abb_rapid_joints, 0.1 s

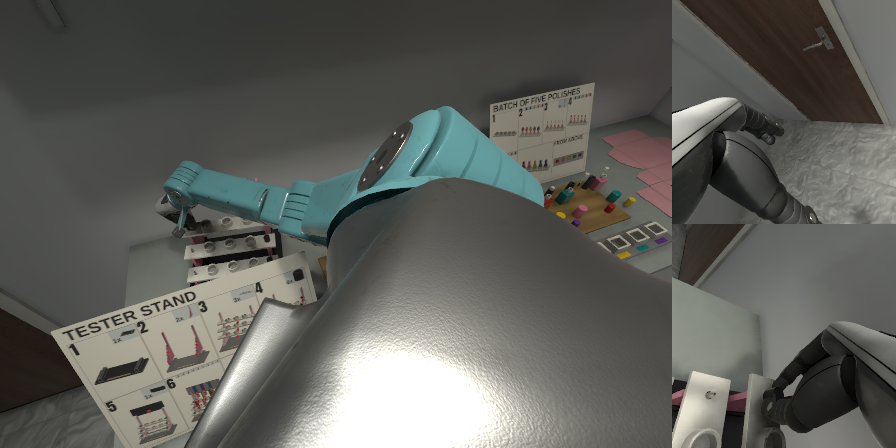R joints 32 28 -15 58 21 -49 -3, 570 -436 145, 0 -21 -98, 100 -1 0, 4, tips 17 33 124, 16 58 125, 7 45 63. L joints 75 43 -36 119 61 -115 51, 443 236 552, 0 0 -100, -100 0 0, 96, tips 15 12 123, 21 -106 124, 4 -106 125. Torso joints 496. Base. Head -71 50. Camera 47 -73 749, 21 -61 -76, -95 -32 0
T_ROB_R: MoveAbsJ [32.2,28.4,-14.6,58.4,21.4,-48.7,-2.8], vmax, fine, tool0;
T_ROB_R: g_MoveTo 3.6;
T_ROB_R: Set_thumb [16.6,33.3,123.8];
T_ROB_R: Set_index [16.2,58.4,125.2];
T_ROB_R: Set_middle [6.8,45.4,62.9];
T_ROB_L: MoveAbsJ [74.7,43.2,-35.5,119.1,61.3,-115.2,51.1], vmax, fine, tool0;
T_ROB_L: g_MoveTo 96.0;
T_ROB_L: Set_thumb [15.2,12.0,123.1];
T_ROB_L: Set_index [21.2,-105.7,124.2];
T_ROB_L: Set_middle [4.1,-106.2,125.3];
Set_torso [496.0];
Set_base [0.0,0.0,0.0];
Set_head [-71.0,49.5];

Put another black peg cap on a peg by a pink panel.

T_ROB_R: MoveAbsJ [32.2,28.4,-14.6,58.3,21.4,-48.7,-2.8], vmax, fine, tool0;
T_ROB_R: g_MoveTo 0.0;
T_ROB_R: Set_thumb [16.1,35.8,123.3];
T_ROB_R: Set_index [16.7,55.4,124.7];
T_ROB_R: Set_middle [6.8,45.5,63.0];
Set_base [0.1,-0.1,0.0];
